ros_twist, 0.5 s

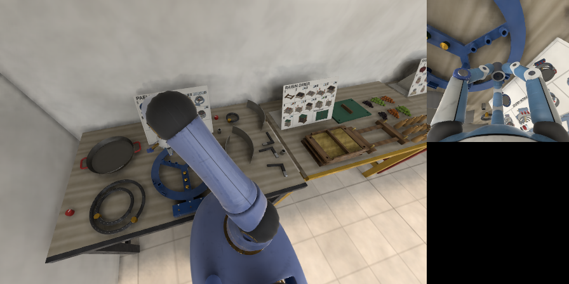R 508 238 127, 14 3 -99, 99 9 14, 18, tips 0 -16 146, 15 8 146, -16 9 146. Base. Camera 11 132 808, 57 -15 -81, -25 -97 0

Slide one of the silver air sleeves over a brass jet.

twist: {linear: {x: 0.000, y: 0.000, z: 0.000}, angular: {x: 0.00, y: 0.00, z: 0.00}}
gripper: {position: 0.003}
thumb: {thumb_x: 0.000, thumb_y: 0.000, thumb_z: 0.000}
index: {index_x: 0.000, index_y: 0.000, index_z: 0.000}
middle: {middle_x: 0.000, middle_y: 0.000, middle_z: 0.000}
cmd_vel: {linear: {x: -0.051, y: -0.105}, angular: {z: -0.002}}
